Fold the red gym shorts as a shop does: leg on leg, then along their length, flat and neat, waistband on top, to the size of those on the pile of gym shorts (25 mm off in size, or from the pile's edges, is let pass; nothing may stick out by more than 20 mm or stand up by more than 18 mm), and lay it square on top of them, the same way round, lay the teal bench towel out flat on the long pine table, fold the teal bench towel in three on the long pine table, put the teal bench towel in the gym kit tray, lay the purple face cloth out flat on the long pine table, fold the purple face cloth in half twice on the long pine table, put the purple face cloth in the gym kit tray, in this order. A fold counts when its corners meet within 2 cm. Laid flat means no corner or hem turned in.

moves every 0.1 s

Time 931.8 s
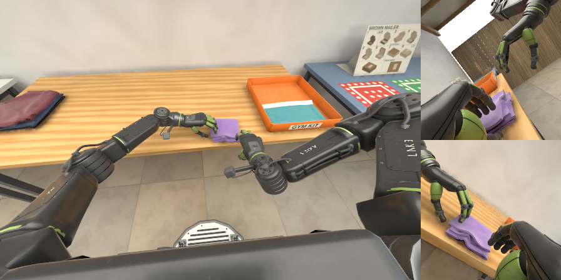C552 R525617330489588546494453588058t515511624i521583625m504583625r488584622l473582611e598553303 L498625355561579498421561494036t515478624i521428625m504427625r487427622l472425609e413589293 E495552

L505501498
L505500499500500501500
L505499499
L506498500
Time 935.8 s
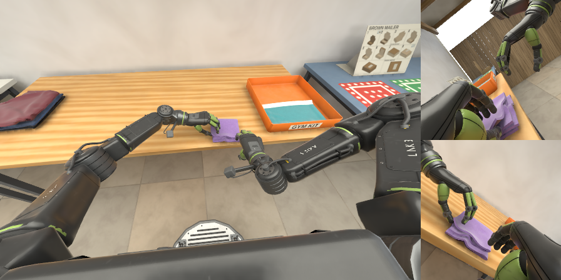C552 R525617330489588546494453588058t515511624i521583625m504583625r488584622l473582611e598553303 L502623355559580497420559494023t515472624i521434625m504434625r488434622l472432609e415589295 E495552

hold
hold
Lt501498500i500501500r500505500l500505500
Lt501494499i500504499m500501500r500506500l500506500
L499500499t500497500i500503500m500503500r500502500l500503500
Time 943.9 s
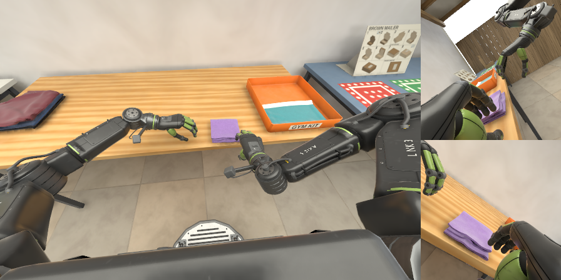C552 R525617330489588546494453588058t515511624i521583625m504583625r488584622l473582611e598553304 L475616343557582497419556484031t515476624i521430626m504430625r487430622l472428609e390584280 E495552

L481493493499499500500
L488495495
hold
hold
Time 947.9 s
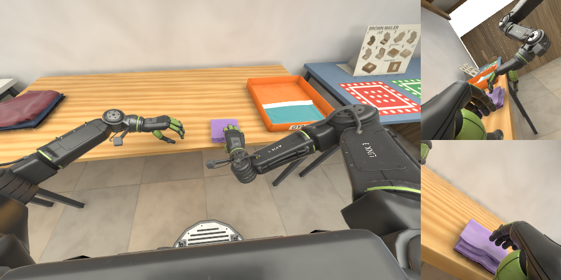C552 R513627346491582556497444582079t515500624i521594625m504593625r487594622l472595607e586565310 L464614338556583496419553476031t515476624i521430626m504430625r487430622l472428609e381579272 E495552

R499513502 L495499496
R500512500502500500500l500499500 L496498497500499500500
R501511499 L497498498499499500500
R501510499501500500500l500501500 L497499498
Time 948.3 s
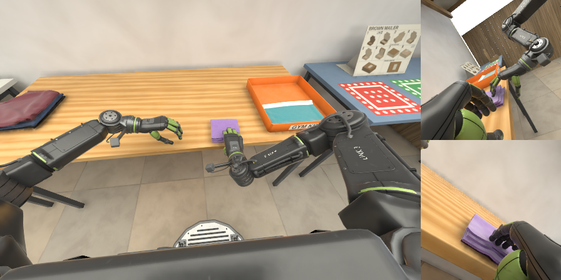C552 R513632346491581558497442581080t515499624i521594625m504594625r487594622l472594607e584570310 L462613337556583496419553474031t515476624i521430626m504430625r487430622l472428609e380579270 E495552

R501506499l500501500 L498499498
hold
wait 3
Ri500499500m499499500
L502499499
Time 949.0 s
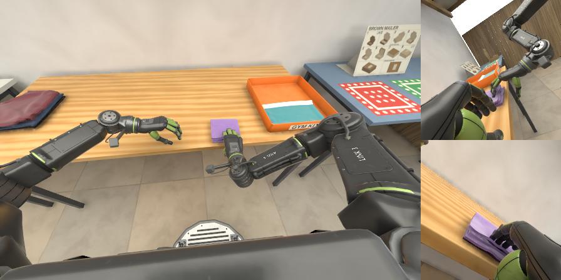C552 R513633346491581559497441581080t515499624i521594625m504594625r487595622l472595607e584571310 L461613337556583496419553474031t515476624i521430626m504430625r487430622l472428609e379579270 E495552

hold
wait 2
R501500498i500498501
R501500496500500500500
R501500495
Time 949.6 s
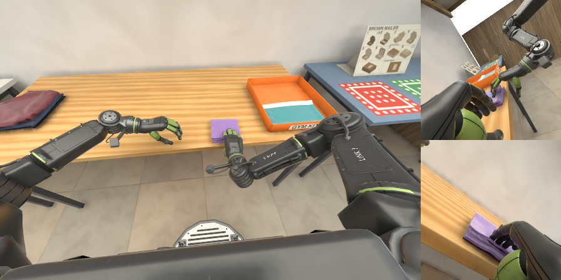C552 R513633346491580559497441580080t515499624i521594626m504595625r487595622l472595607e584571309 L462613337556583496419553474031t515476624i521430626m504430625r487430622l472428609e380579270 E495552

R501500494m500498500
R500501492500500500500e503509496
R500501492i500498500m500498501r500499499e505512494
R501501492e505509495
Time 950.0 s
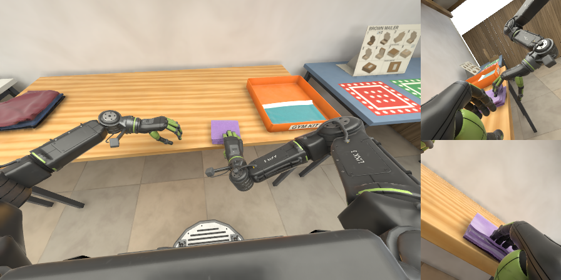C552 R513633343491580559497440580080t515499624i521594626m504595625r487595622l472595607e585574308 L462613337556583496419553474031t515476624i521430626m504430625r487430622l472428609e379579270 E495552

R501501492500500500500m500497501e504507496
R501500492m500497500r500499500
R501501491500500500500i500497500
R501501491501500500500r500499501
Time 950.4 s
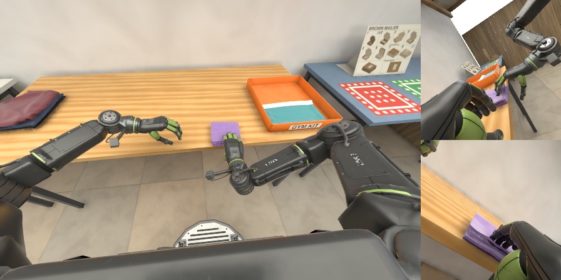C552 R513633340491580560497440580080t515499624i521594625m504594626r487594621l472595607e586577307 L462613337556583496419553474031t515476624i521430626m504430625r487430622l472428609e379579270 E495552

R501501492
R501501492
R501501492e503508495
R501501492e505509494
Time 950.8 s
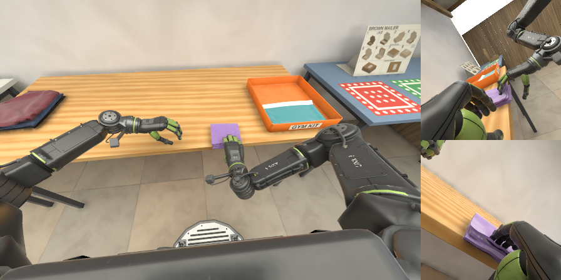C552 R513633338491579561497439579080t515499624i521594625m504594626r487594622l472595607e586579306 L462613337556583496419553474031t515476624i521430626m504430625r487430622l472428609e379579270 E495552

R501501493500499500500e504508494
R500501494m500497499
R500501495500500500500
hold
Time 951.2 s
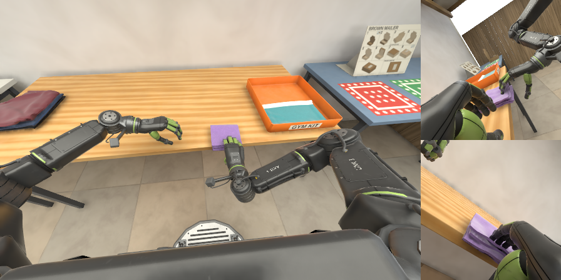C552 R513633336491578562497438578080t515499624i521594625m504594625r487594622l472595607e587581304 L462613337556583496419553474031t515476624i521430626m504430625r487430622l472428609e379579270 E495552

R501500497
hold
hold
Rm501498501
Rt500502500r500494500l500495502
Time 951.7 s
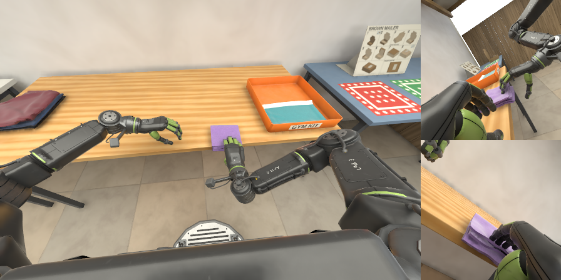C552 R513633335491578562497438578079t515499624i521593625m504594625r487594622l472595607e587581304 L462613337556583496419553474031t515476624i521430626m504430625r487430622l472428609e379579270 E495552

R501501500501500500500t501506501i500496501m500497501r500493500l500494502
R500501501502500500500t500502500i500499500m499500500r500496500l500497501
R500500501502500500500t500507501i500495501m500498500r500496500l500498501
R500500501503500500500t500502500i500496500m500496500r500499500l500501500e503508495
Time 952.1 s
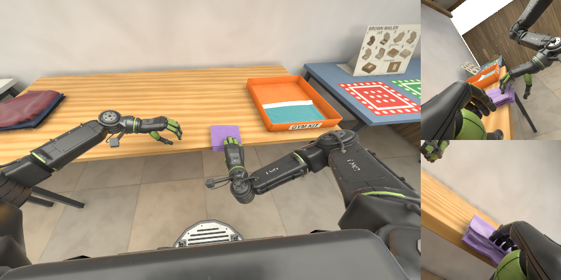C552 R513633336491576564497435576072t515504625i521591626m504592625r487589622l472591609e587582304 L462613337556583496419553474031t515476624i521430626m504430625r487430622l472428609e379579270 E495552

R501500502504500500500i500499500m500499500r500497500l500498501e504510493
R501500502504500500500t500497499m500499500r500499500e503508495
R501500502504500500500t500501499i500496500m500495500r500497500
R501500502504500500500t500502500r500495500l500497500
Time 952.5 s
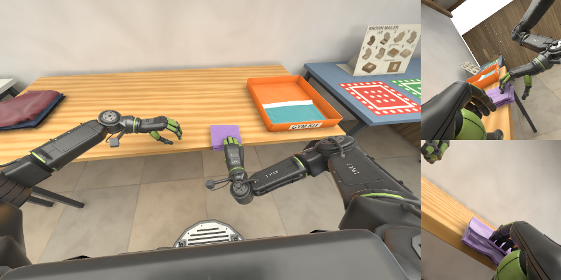C552 R513633337491572569497431572069t515505624i521589626m504589625r487587621l472589609e587585302 L462613337556583496419553474031t515476624i521430626m504430625r487430622l472428609e379579270 E495552

R500499502504499501500t500505500m500495500l500497500
R500500502504499501500t500505500i500496500m500495500r500495500l500497500e501507495
R501500501505500500500i500496500m500495500r500496500l500497500
R501500501505500500500t500504500i500496500m500495500r500496500l500496500e501509494
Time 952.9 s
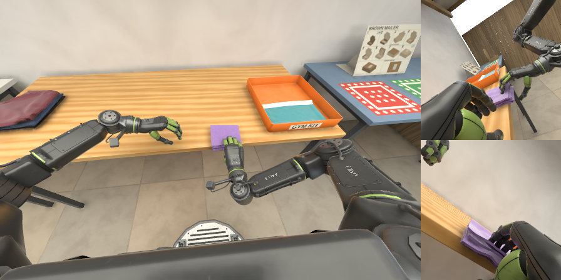C552 R513632338490567574497426567060t515510624i521585626m504584625r487582622l472584610e587587301 L462613337556583496419553474031t515476624i521430626m504430625r487430622l472428609e379579270 E495552

R500500501505500500500t500504500i500495500m500495500
R501500501505500500500t500504500m500495500r500496500l500497500
R501500501505500500500t500504500i500495500m500495500
R500500501505500500500t500504500i500495500m500495500r500496500l500497500e500508495
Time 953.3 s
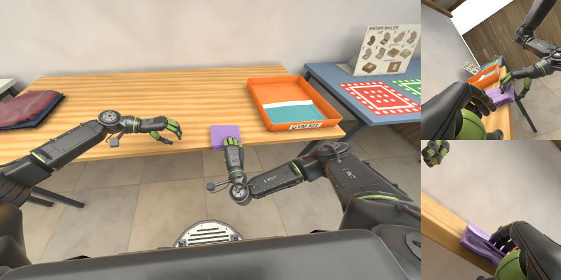C552 R513632339490561579497421561051t515514624i521581626m504580625r487579622l472580610e587590300 L462613337556583496419553474031t515476624i521430626m504430625r487430622l472428609e379579270 E495552

R500500501505500500500t500504500i500495500m500495500e501510492
R501500500505500501500t500504500i500495500m500495500r500497500l500497500e501508493
R501501500505500501500t500501500i500498500m500499500r500496500l500496500
R500500501505500500500t500506499i500496499m500497499r500495500l500496500
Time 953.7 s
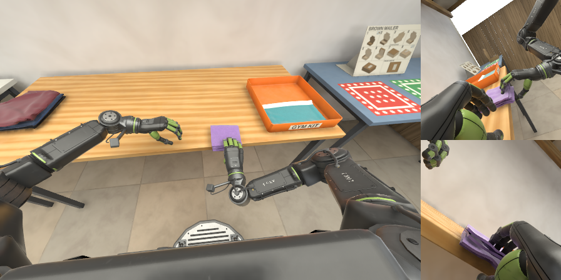C552 R513633340490555583498416555045t515518624i521578626m504577626r487576622l472576610e587594297 L462614337556583496419553474031t515476624i521430626m504430625r487430622l472428609e379579270 E495552

R500500501505500500500t500499500i500498500m500499500r500496500
R500500501504500500500t500505499i500496499m500498499r500496500l500498500e501507495
Rt500502500i500495500m500495500r500498500e502505496
R501499501501500500500t500504500r500495500l500496500
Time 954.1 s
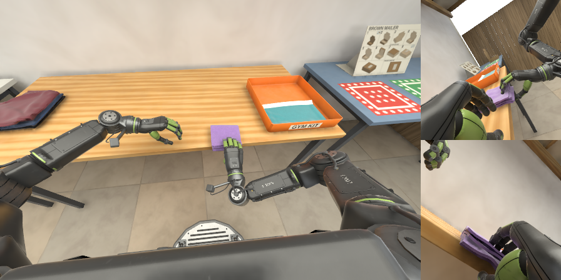C552 R513632341490551586498414551038t515522624i521575625m504574625r487573622l472574610e587595296 L462613337556583496419553474031t515476624i521430626m504430625r487430622l472428609e379579270 E495552

R501497501i500496500
R501497501499500500500t500503500i500495500m500495500r500495500l500495500
R501497501498500500500t500503500i500495500m500495500r500496500
R501497501t500503500i500495500m500495500
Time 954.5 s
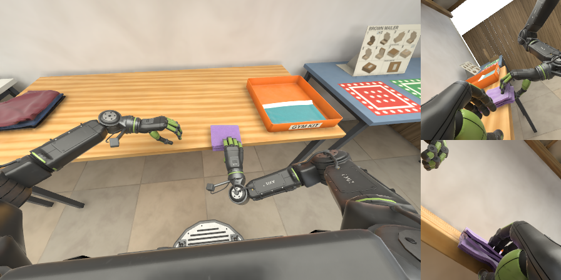C552 R513631341490551585498414551030t515525624i521570626m504570625r487568622l472569610e587595296 L462613337556583496419553474031t515476624i521430626m504430625r487430622l472428609e379579270 E495552

R501498500499500501500t500503500i500495500m500496500
Ri500497500m500499500r500496500l500497500
Rt500499501m500498500r500498500l500499500
Rt500503499i500496499m500498499r500495500l500496500
Rt500501500i500497499r500500499l500502500
R501500500499500500500t500504499i500496499r500495499l500497500
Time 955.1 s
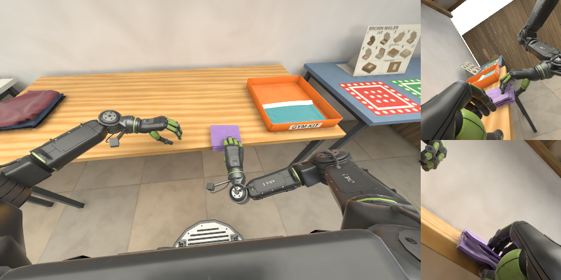C552 R513631342490552585498414552024t516528624i521568625m504568625r487566622l472566610e588594296 L462613337556583496419553474031t515476624i521430626m504430625r487430622l472428609e379579270 E495552

R500500500498500500500t500507499i500494499m500497500
R500499499497500500500t501514496i499491498m500496499
R501499499496500500500t501516495i499489497m500495499
R501500499496500500500t501513495i499489497m500495498r501496500l501498500
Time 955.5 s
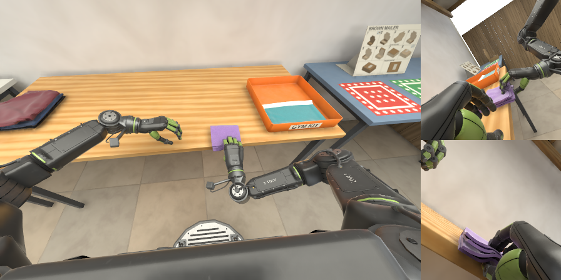C552 R513630342490555583498417555011t516539621i521564625m504565625r487563622l472564610e588593297 L462613337556583496419553474031t515476624i521430626m504430625r487430622l472428609e379579270 E495552

R501500499496500500500t501508498i500491498m500495499
R501499499496500500500t501508498i500490498
R501499500495500500500i500490497
R500499500495500500500t501510497i500489497m500494499r500496499l500498500
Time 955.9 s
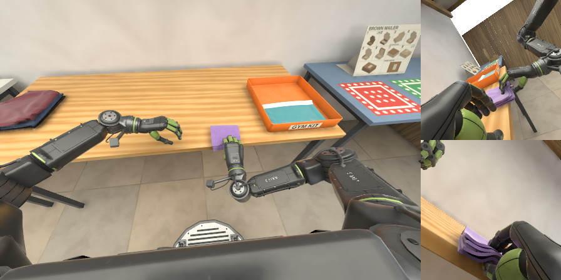C552 R513630342490559580498420560009t516539622i521563625m504564625r488562622l473562610e589592297 L462613337556583496419553474031t515476624i521430626m504430625r487430622l472428609e379579270 E495552

R500498499495500500500t501508497r500495499
R501497499496500500500t501510496i499489497m500494498
R501496500t501511496i499488497l500498500
R501496500
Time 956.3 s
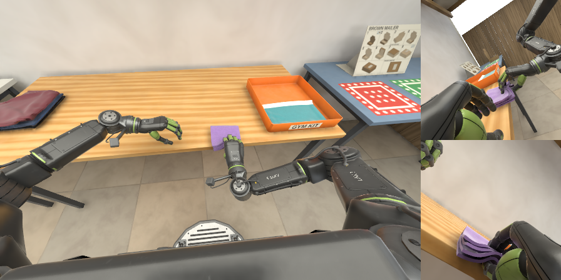C552 R513628342490563577498422563008t516540622i521562625m504563625r487559622l473559610e590591297 L462613337556583496419553474031t515476624i521430626m504430625r487430622l472428609e379579270 E495552

R501497499m501495498
R500497499t501512496m501494498r500497500
R500498499i500489496
Ri500488496l500499500
Rm500494498r500498499
hold
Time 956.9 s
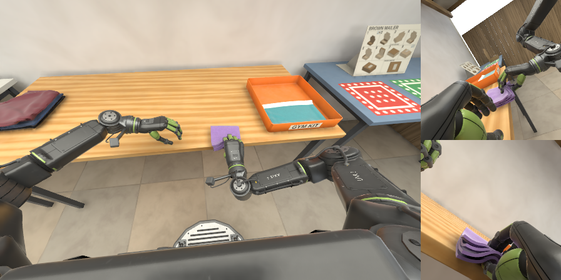C552 R513628342490563577498422563007t516540622i521562626m504562625r487558622l473558610e591591297 L462613337556583496419553474031t515476624i521430626m504430625r487430622l472428609e379579270 E495552

R501497500t501512495r500498499
R501493501498500500500
R500489503497500500500e502490505
R500487503496500500500
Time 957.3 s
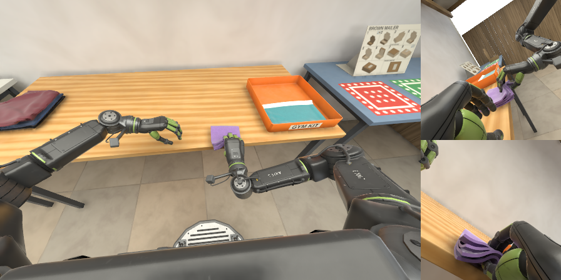C552 R513626343490565576498424565007t516540622i521562626m504561625r487556622l473558610e591589298 L462613337556583496419553474031t515476624i521430626m504430625r487430622l472428609e379579270 E495552

R500486504496500500500
R500485504496500500500
R500484505496500500500l500499500
R500484505496500500500
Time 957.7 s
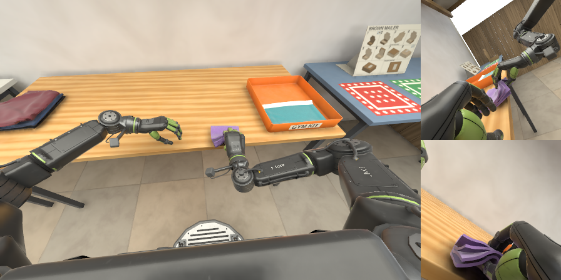C552 R512620345490570571497428570007t516540622i521561626m504561625r487556622l473558610e593584299 L462613337556583496419553474031t515476624i521430626m504430625r487430622l472428609e379579270 E495552

R500482506497500500500i499488496r500499500
R500482507497500500500e502487505
R500482508497500500500t501513495e501486506
R499481508497500500500e501487505
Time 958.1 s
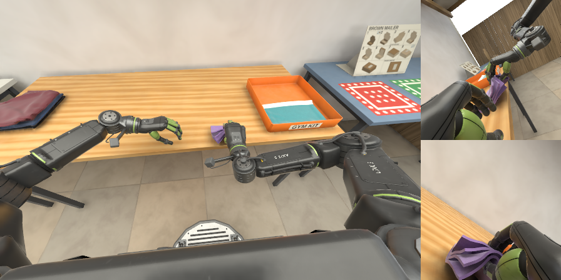C552 R512613348490573568497432573007t516540622i521561625m504561625r487555622l473557610e594579301 L462613337556583496419553474031t515476624i521430626m504430625r487430622l472428609e379579270 E495552

R500481507497500500500m500494498e501487504
R500480507497500500500
R500481506497500500500
R500480506497500501500
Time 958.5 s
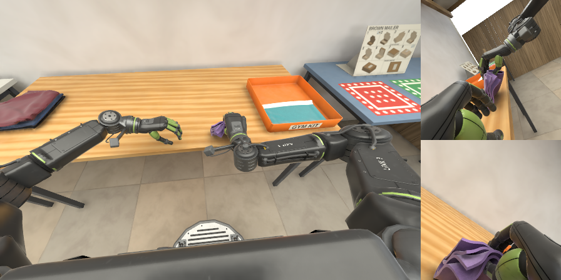C552 R512605351491576564497435576007t516539622i521561625m504561625r487555622l473557610e594574303 L462613337556583496419553474031t515476624i521430626m504430625r487430622l472428609e379579270 E495552

R500480506497500500500
R500480505498500500500
R501480505498500500500
R501481505497500500500e502485503
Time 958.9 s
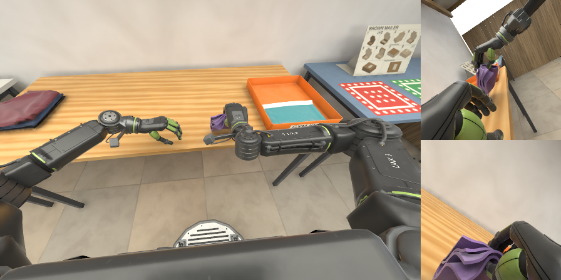C552 R512597354491579561497439579007t516539622i521561625m504561625r487555622l473557610e595569304 L462613337556583496419553474031t515476624i521430626m504430625r487430622l472428609e379579270 E495552

R501481504497499500500e502485502
R502481504498499500500e502486501
R502482504498500500500
R501483504498500500500
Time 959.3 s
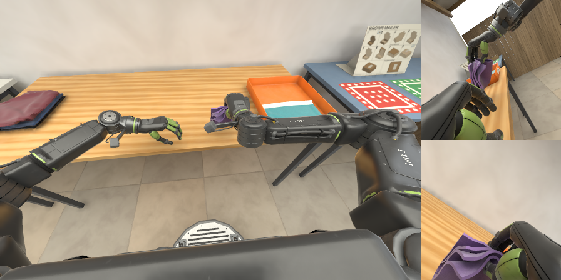C552 R512590356490581558496442581007t516539622i521561625m504561625r487555622l473557610e596563304 L462613337556583496419553474031t515476624i521430626m504430625r487430622l472428609e379579270 E495552

R501484503498500500500
R502485502498500500500
R502486502498500501500
R501488501
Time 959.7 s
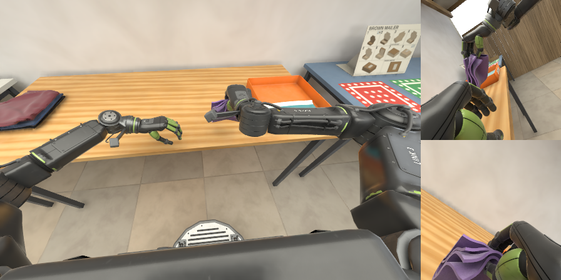C552 R513584357490583555496445583007t516539622i521561625m504561625r487555622l473557610e597560304 L462613337556583496419553474031t515476624i521430626m504430625r487430622l472428609e379579270 E495552

R501490501499499500500
hold
hold
hold
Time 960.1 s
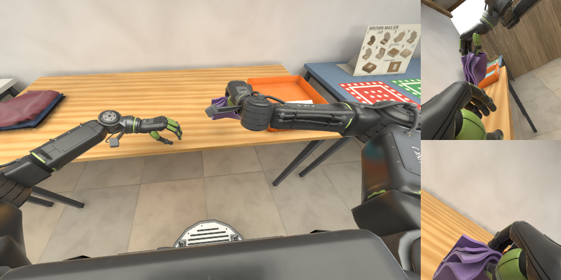C552 R513582358490584554495445584007t516539622i521561625m504560625r487555622l473557610e597558304 L462613337556583496419553474031t515476624i521430626m504430625r487430622l472428609e379579270 E495552

hold
hold
hold
hold
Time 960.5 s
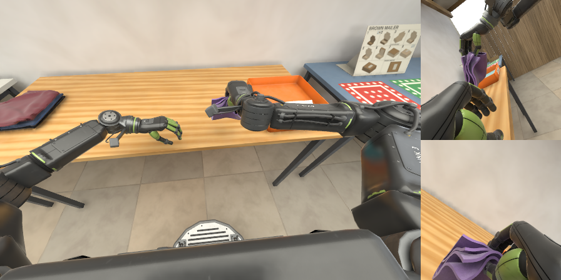C552 R513582358490584554495445584007t516539622i521561625m504560625r487555622l473557610e597558304 L462613337556583496419553474031t515476624i521430626m504430625r487430622l472428609e379579270 E495552

hold
B501499500
B505494500
L501499500 B511486500
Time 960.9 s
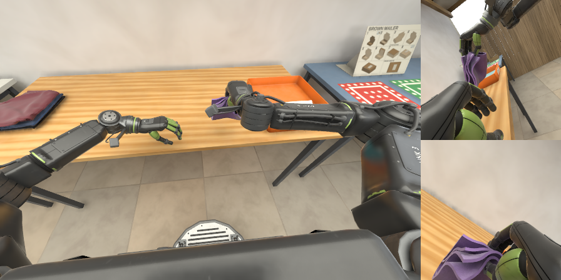C552 R513582358490583554495445584007t516539622i521561625m504560625r487555622l473557610e598558305 L462613337556583496419553474031t515476624i521430626m504430625r487430622l472428609e380579271 E495552

B518478500
B524470500
B529464500
B533458500
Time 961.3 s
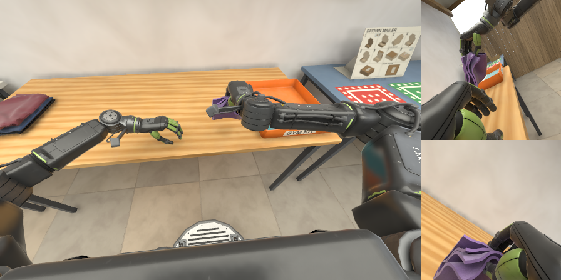C552 R513582358490584554495445584007t516539622i521561625m504560625r487555622l473557610e598558305 L462613338556583496419553474031t515476624i521430626m504430625r487430622l472428609e380579271 E495552

B536454501
B540450501
B542448500
B543446500
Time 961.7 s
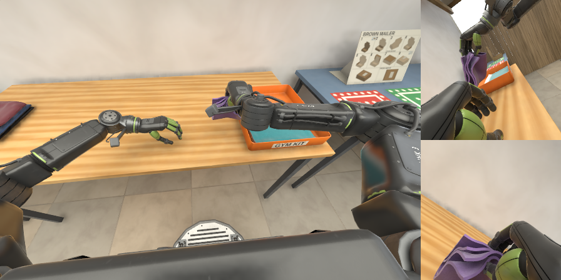C552 R513582358490584554495445584007t516539622i521561625m504560625r487555622l473557610e597558305 L462613338556583496419553474031t515476624i521430626m504430625r487430622l472428609e380579271 E495552

B543446500
B542447500
B540450500
B538453501
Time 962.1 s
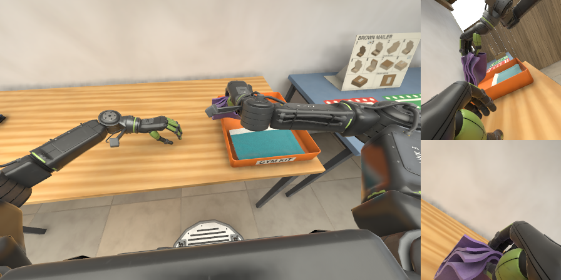C552 R513582358490584554495445584007t516539622i521561625m504560625r487555622l473557610e596558304 L461613337556583496419553474031t515476624i521430626m504430625r487430622l472428609e379579270 E495552

B535457501
B530462500
R499498498 B525469500
B519476500
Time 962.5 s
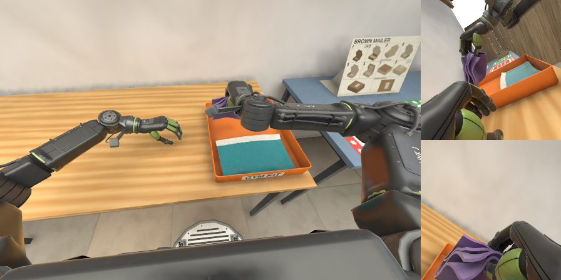C553 R513582357489584554495446584007t516539622i521561625m504560625r487555622l473557610e596558303 L461613337555583496419553474031t515476624i521430626m504430625r487430622l472428609e378579269 E495552

B513483500
Rt501514495 B507491500
hold
hold
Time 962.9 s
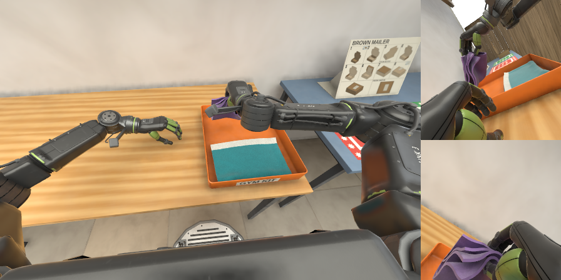C552 R513582357490584554495445584007t516539622i521561625m504560625r487555622l473557610e596558304 L461613337556583496419553474031t515476624i521430626m504430625r487430622l472428609e378579269 E495552

Ri499488496r500499500
hold
hold
hold
